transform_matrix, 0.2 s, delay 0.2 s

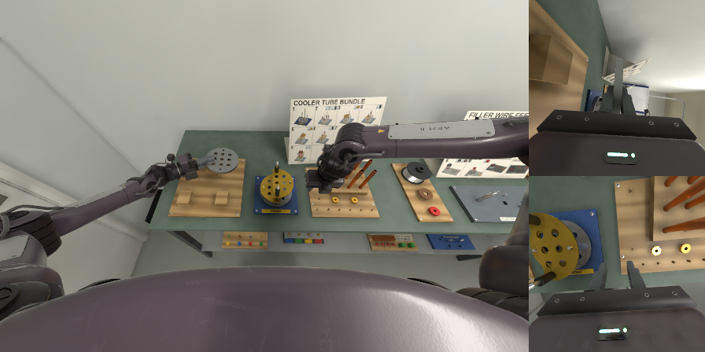R 456 -192 987, 19 0 -98, -2 -100 0, 36. L 597 221 980, 49 -86 -14, 6 -13 99, 12. Base. Head 0 56. Camera 130 1 1562, 55 0 -83, 0 -100 0
right matrix: 0.981 -0.015 0.192 0.456 -0.016 -1.000 0.000 -0.192 0.192 -0.003 -0.981 0.987; gripper: 0.036
left matrix: 0.868 0.065 0.492 0.597 0.496 -0.130 -0.859 0.221 0.008 0.989 -0.145 0.980; gripper: 0.012
base: 0.000 0.000 0.000
head: -0.002 0.978

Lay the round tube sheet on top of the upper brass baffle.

right matrix: 0.972 0.229 0.055 0.459 0.228 -0.973 0.016 -0.273 0.058 -0.003 -0.998 0.934
left matrix: 0.874 0.015 0.485 0.568 0.485 -0.025 -0.874 0.157 -0.001 1.000 -0.029 1.027; gripper: 0.000
